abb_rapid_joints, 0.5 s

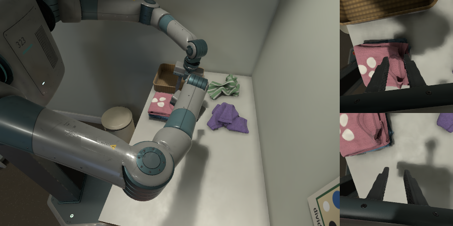R joints 72 23 -87 92 -94 79 -164, 574 -21 107, -15 21 -97, 77 -59 -25, 36. L joints 74 30 -89 88 85 -92 -46, 593 171 107, -22 5 -98, 94 -25 -22, 36. Torso joints 779. Base. Camera 507 -563 772, 3 67 -74, 100 -5 -1
T_ROB_R: MoveAbsJ [72.0,22.8,-86.9,91.7,-94.3,78.6,-164.4], vmax, fine, tool0;
T_ROB_R: g_MoveTo 36.3;
T_ROB_L: MoveAbsJ [74.4,30.0,-88.6,88.1,85.4,-92.2,-46.3], vmax, fine, tool0;
T_ROB_L: g_MoveTo 36.1;
Set_torso [778.9];
Set_base [0.0,0.0,0.0];

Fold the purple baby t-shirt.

T_ROB_R: MoveAbsJ [72.1,22.7,-86.9,91.6,-94.7,78.6,-161.3], vmax, fine, tool0;
T_ROB_L: MoveAbsJ [74.4,30.1,-88.3,87.3,85.2,-91.8,-47.6], vmax, fine, tool0;
